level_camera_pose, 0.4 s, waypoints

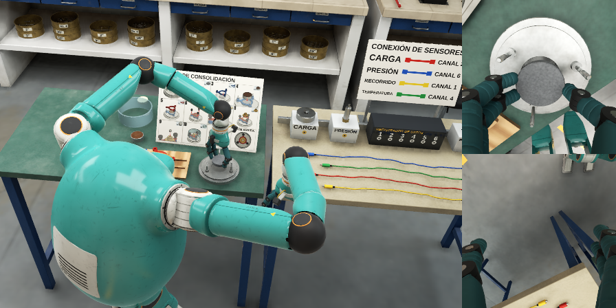R 217 1099 967, 0 100 0, -81 0 58, 126, tips 0 -75 146, 12 74 147, -12 74 147. L 3 1198 1324, -1 100 1, 62 2 -78, 51, tips 0 37 145, 12 -32 147, -12 -30 147. Base. Camera 1260, 3 66 75, 100 -4 0
R554775492500600500419500558126t500500500i500500500m500500500 L501799581499600501562502422051t500500500i500500500m500500500 B500500500

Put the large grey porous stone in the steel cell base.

L501805581499600502564502423036t500486497i500512498m500510498
